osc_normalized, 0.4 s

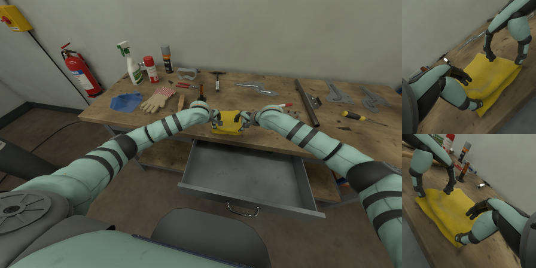R 584 -65 203, 2 26 -96, 93 35 12, 46, tips 12 10 105, 18 69 106, 3 69 105. L 573 40 204, 8 -25 -96, -99 11 -11, 46, tips 13 -10 104, 18 -69 105, 3 -69 105. Base. Head 12 48. Camera 96 16 703, 61 14 -78, 21 -98 -1

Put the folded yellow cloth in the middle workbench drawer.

[0.032, 0.018, -0.156, 0.000, 0.000, 0.000, -0.16, 0.000, 0.000, 0.000, 0.000, 0.000, 0.000, 0.000, 0.000, 0.000, 0.007, 0.007, -0.154, 0.000, 0.000, 0.000, -0.15, 0.000, 0.000, 0.000, 0.000, 0.000, 0.000, 0.000, 0.000, 0.000, 0.000, 0.000, 0.000, 0.000, 0.000]
